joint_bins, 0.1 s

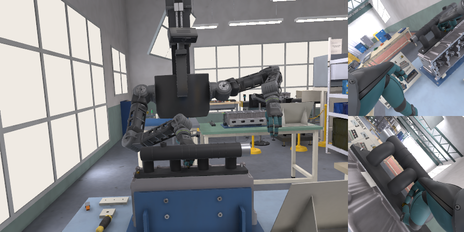R joints 38 10 -49 97 -7 -75 33, 625 -5 262, 37 -15 -92, 91 27 33, 1, tips 17 34 106, 19 54 108, 7 44 65, -10 42 58. L joints 34 109 -41 130 83 -42 26, 431 397 348, 0 -1 -100, -99 17 0, 80, tips 15 1 124, 23 -95 125, 6 -95 126, -10 -40 66. Torso joints 404. Base. Camera 1544 -35 583, -99 -1 -12, -1 100 -5

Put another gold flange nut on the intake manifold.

129 128 128 126 128 129 128 0 128 130 128 128 126 128 128 128 128 128 128 128 128 128 128 128 128 128 128 213 128 128 128 128 128 128 128 128 128 128 128 128 128 128 128 128
